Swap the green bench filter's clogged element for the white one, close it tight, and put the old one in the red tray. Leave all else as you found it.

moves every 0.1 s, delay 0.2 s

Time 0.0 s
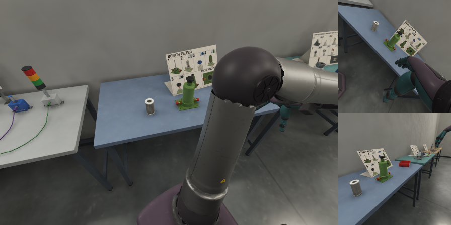C547 R597610348500600500454500589096t515488623i521606624m504606625r487607622l472604602e531536305

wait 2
Ri501500500r500489501l500498501
Ri502500500m501500500r500458494l502476507
Ri502500500m502500500r502437467l506446496
Rr503450448l507440468
Rl505462455
Rl501489465
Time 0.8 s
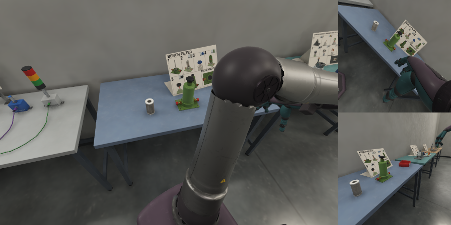C547 R597610348500600500454500589096t515488623i523605624m505606625r488561613l474576609e531536305

Rl500500486
Rr500501495l500501494
B501497501
B503489505
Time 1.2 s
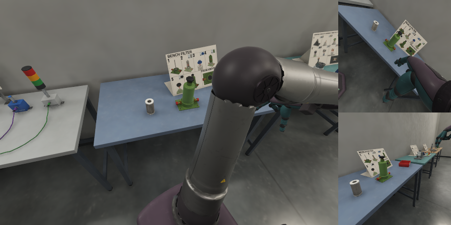C547 R597610348500600500454500589096t515488623i523606624m506606625r490539571l478538563e531536305

R500500500 B506478510
B510467515
B513457519
B516449523
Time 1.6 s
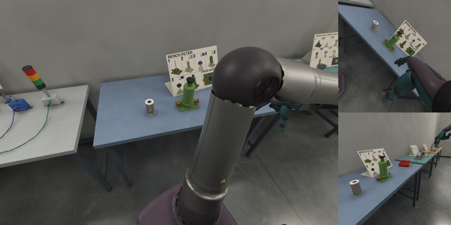C547 R597609348500600500454500589096t515488623i523606624m506606625r490540566l479539560e532536306

B518442526
B520437528
B521434530
B521433531
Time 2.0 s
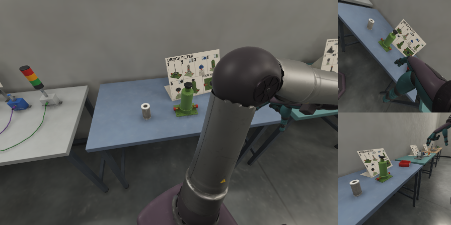C547 R597610348500600500454500589096t515488623i523606624m506606625r490540566l479539560e531536305

B521434530
B520436529
B518441527
B516447524
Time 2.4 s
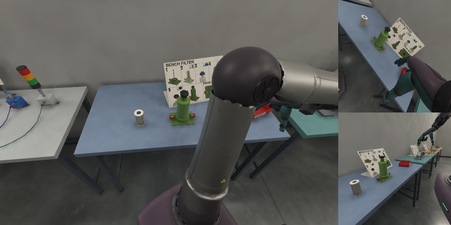C547 R597610348500600500454500589096t515488623i523606624m506606625r490540566l479539560e531536305

B514455520
B511464516
B508475512
B504486507
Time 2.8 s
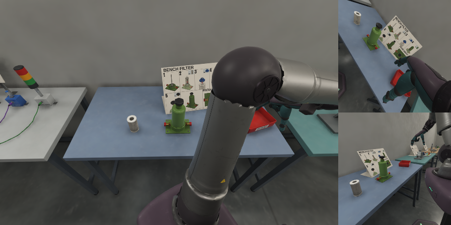C547 R597610347500600500454500589096t515488623i523606624m506606625r490540566l479539560e530536304

hold
hold
hold
hold
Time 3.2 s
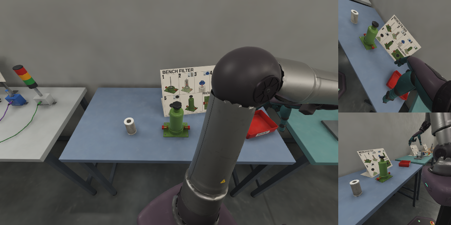C547 R596610347500600500454500589096t515488623i523606624m506606625r490540566l479539560e530536304

hold
hold
hold
R490501504500506500500t500504501i500494501m500495500
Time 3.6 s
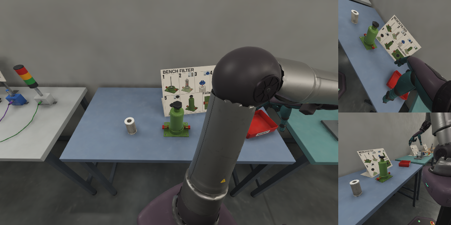C547 R597610348500600500454500589096t515488623i523606624m506606625r490540566l479539560e531536305

R478502511500512500500t500512501i500485501m500488500
R461504519500517500500i501486501m500488500
R448505524500520500500t500513500i501489500m500488500
R439507527500522500500t500505500i500496500m500495500
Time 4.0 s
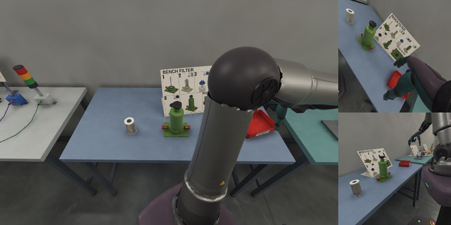C547 R593610350500600500461500592085t515496624i523594626m506598625r490540566l479539560e528535302

R436509529501522500500t500506500i500497500m500495500
R436510529501522499500t500505500m500498500
R438509529501522499500t500516500i500494500m500493500r500500498l500501498
R438508530501522499500t500506500i500498500m500497500r500500499l500501500
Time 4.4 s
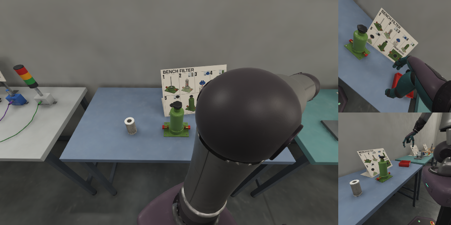C547 R574613359499600499484501599068t515505624i524587626m506589625r490540566l479539560e520531281

R437507530501523500500t500497500i500501500m500499500r500500501
R437507530501522500500r500500501
R439508530501522500500t500495500
R441508529501521500500
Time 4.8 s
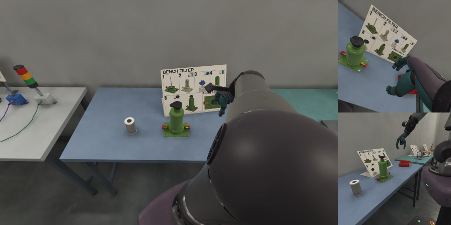C547 R553616369500600499510501600060t515510624i524585626m506586625r490540566l478540560e522532266

R442508529501521501500
R441508528501521501500
R439508527501522500500
R444507524501522500500
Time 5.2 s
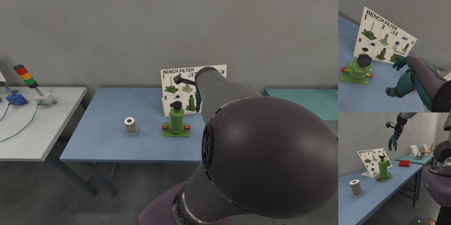C547 R533619378500600499533500594063t515508624i524586626m506586625r490540566l478540560e521532270

R454505520501523500500
R469503514501520500500
R481502508501516500500
R490501504500510500500
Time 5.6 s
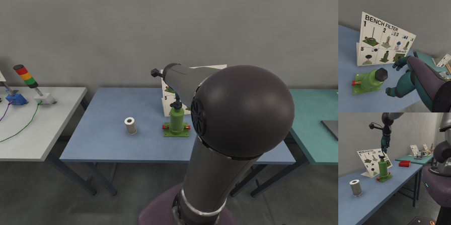C547 R515621386500600500556500583063t515508624i524586626m506586625r490540566l478540560e520531282

hold
hold
hold
hold
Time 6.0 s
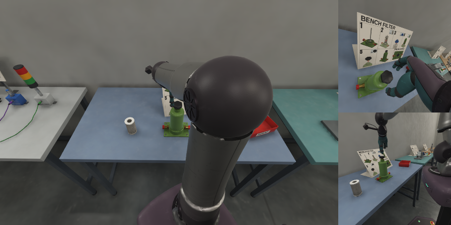C547 R511622388501600500565500576063t515508624i524586626m506586625r490540566l478540560e518532288

hold
hold
R502499498
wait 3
R500500500500502500500
R498503503500508500500
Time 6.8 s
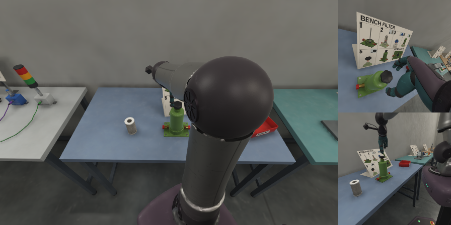C547 R511622388501600500565500576063t515508624i524586626m506586625r490540566l478540560e518532288

R495506505500516500500
R495506505500527500500
R497503503500536500500
R499500501500546500500e487510539
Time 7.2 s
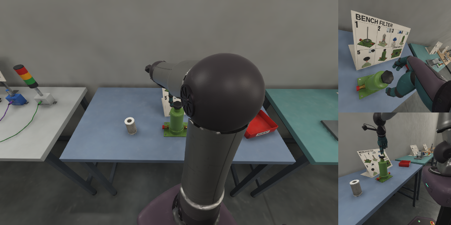C547 R510623389500600500573500569063t515508624i524586626m506586625r490540566l478540560e517532291

R500499500500552500500
R500500500500546500500
R500500499500534500500
R501500499500519500500
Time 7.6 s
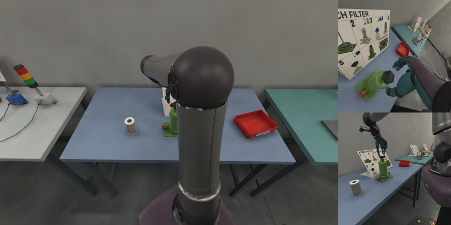C547 R510623390500600500597500523063t515508624i524586626m506586625r490540566l478540560e513535303

R502499498500509500500
hold
hold
hold
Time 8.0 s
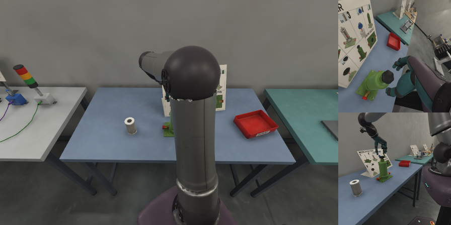C547 R510623389500600500600500500063t515508624i524586626m506586625r490540566l478540560e510538310

R503507501
R505515502t500504500i500496500m500496500
R506522502t500509500r500500499l501500499
R505523501t500503500r499500500l501499500
R503516500t500512499i499495500m500494499r500500499l500500499
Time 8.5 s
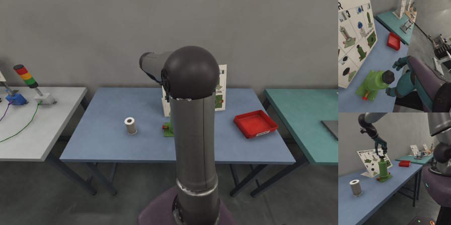C547 R510625390500600500600500500062t515508624i524586626m506585625r490540566l478540560e510538311

R502508499t500498500i500499500m501500500r500500501l500500501
hold
Rt500498500i500495499m500496500
R501500499t500499500i500495500m500495500
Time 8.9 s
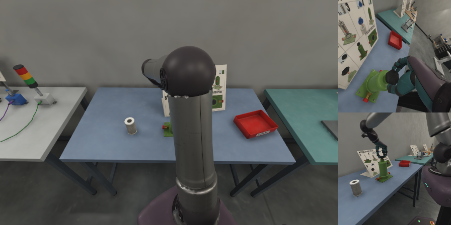C547 R511631390500600500600500500048t515517624i523580626m506580625r490540566l479539559e510540313

Ri500495500m500495500r500500499l500500499
Rt500501500i500499500m500499500
Rt501516498i499493499m500494498r500500498l500500498
Rt502530493i499487497m499487496r500500497l501500497
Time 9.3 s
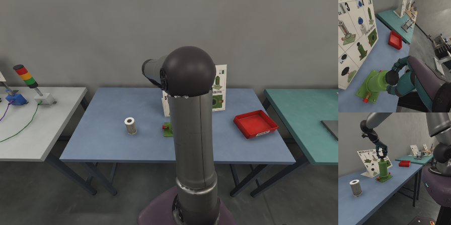C547 R512631390500600500600500500049t515513624i524577626m506577625r490540567l479539560e509540313

Rt503537489i498481496m499482494r500500497
Rt503535489r500500497l501501497
R501499499500499500500t504536488i498479495m500480494r500500497
R501499499500492500500r500500497l500500498
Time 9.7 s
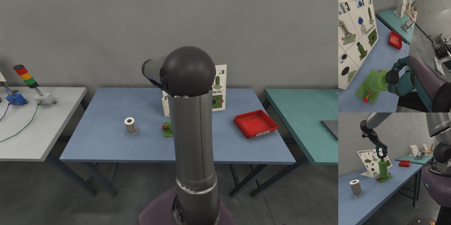C547 R511632390500600500600500500042t515519624i524576625m506576625r490540563l479539557e509540313

R501499500500485500500r500500497l500500498
R500500500500479500500l500500498
R500500500500477500500r500501497l500501498
R500500500500476500500
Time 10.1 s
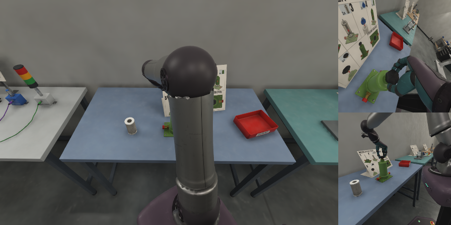C547 R512632390500600500600500507042t516519624i524576625m506575625r490540560l479540554e510539312

R500500500500474501500
R500500500501468501500r500501499l500501499
R500500500501460501500
R500500500501450500500
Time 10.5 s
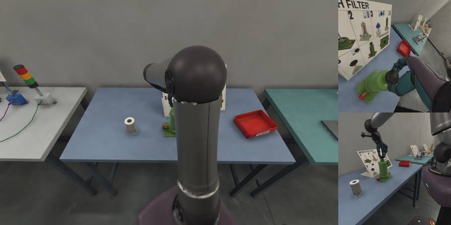C547 R511632390500600500594500533042t515519624i524576625m506575625r490541557l478541552e512536306

R500500500500443500500t503537488r499501499l500500499
R500500500500446500500
R500500499500453500500
R500501499501459500500
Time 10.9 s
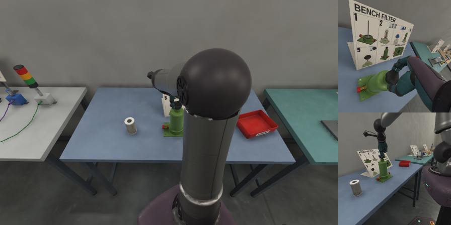C547 R511632390500600500565500576042t515518624i523576625m506575625r490542556l478542551e517533296

R499501499501463500500
R500500499500466500500
R500500499500468500500e516501501
R500500499500469500500
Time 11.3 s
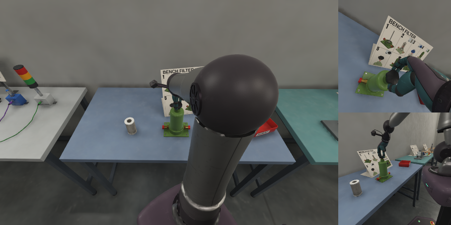C547 R511632390500600500519500598042t514519624i524575625m506575625r490542556l478542551e520532289

R500500499500468501500
R500501499500465501500
R499500499500461501500
R499500499500458501500
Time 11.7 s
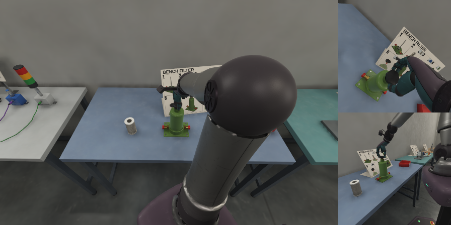C547 R512631390501600500483500599042t514519624i524575625m506575625r490542556l478542551e526532290

R499500499500450501500
R499500499500442501500
R499500499500436501500t505537487r500501500
R499500499500434500500
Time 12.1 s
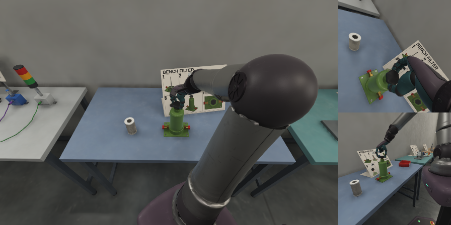C547 R512631390500600500441500580042t514518624i524575625m506575625r490542556l478542551e537535295

R499500499500433500500
R499500498499433500500
R499500498499433500500
R499500498499433499500
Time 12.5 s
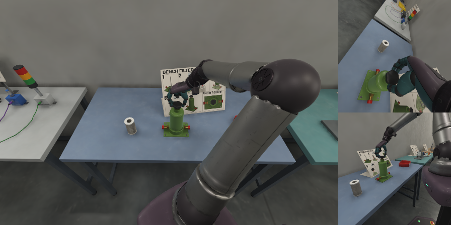C547 R511631390500600501402500520042t515518624i524575625m506574625r490543556l478542551e553544309

R499500498499433499500
R500500498499434499500m500483494
R500500498499445499500
R500500498499460499500t502531492i498484497m500487496
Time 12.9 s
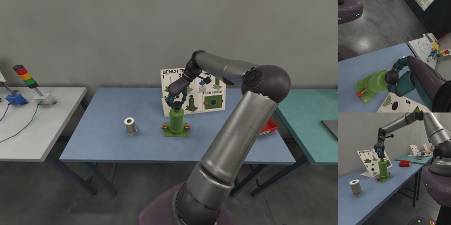C547 R511631390500600501416500446042t516517624i524575625m506574625r490543556l478542551e557556327

R500500498499477499500t500512498i499494499m500495499
Rt500499500i500501500m500501500
Rt500497500i500503500m500503500
R500500498500499499500t500496500i500505500m500505500
